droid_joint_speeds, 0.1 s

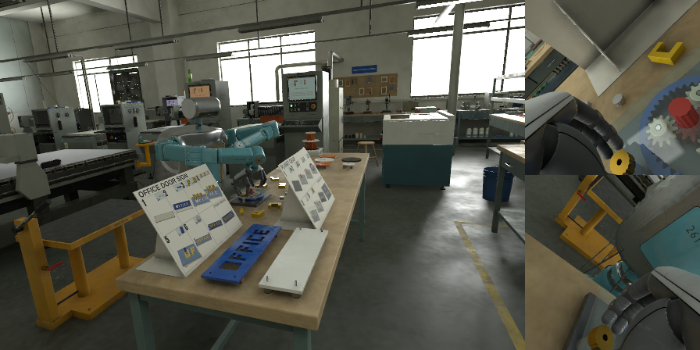R joints 103 18 -96 70 124 -104 -128, 488 -109 64, 1 8 -100, -100 0 -1, 30, tips 15 24 124, 21 70 125, 4 69 125. L joints 113 19 -105 126 59 -95 122, 454 54 66, 2 0 -100, -97 -24 -2, 30, tips 15 -24 125, 21 -69 125, 4 -69 125. Torso joints 207. Base. Camera 1463 -1292 518, -57 79 -23, 82 57 -6

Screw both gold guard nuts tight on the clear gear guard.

[0.00, 0.01, 0.01, 0.00, 0.01, 0.01, 0.03, 0.71, 0.000, 0.026, 0.000, 0.000, -0.020, 0.000, 0.000, -0.026, 0.000, 0.00, 0.01, 0.00, 0.02, -0.02, 0.02, -0.03, 0.72, -0.001, -0.030, 0.000, 0.000, 0.025, 0.000, 0.000, 0.025, 0.000, 0.000, 0.000, 0.000, 0.00]
